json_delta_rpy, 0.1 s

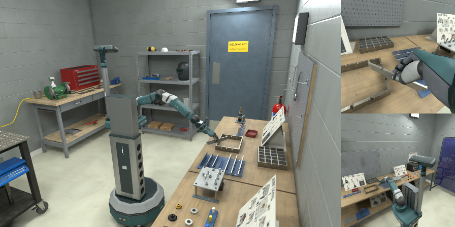R 11 -797 109, 42 -41 -81, -70 -71 0, 0, tips 15 39 124, 21 54 125, 4 54 125. Base. Camera -1660 -1116 900, 87 37 -32, 38 -92 -3

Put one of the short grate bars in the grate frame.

{"arm": {"position": {"x": 0.5, "y": 0.3, "z": 0.0}}, "base": {"forward": 8.2, "left": 0.0, "turn_left": -0.3}}
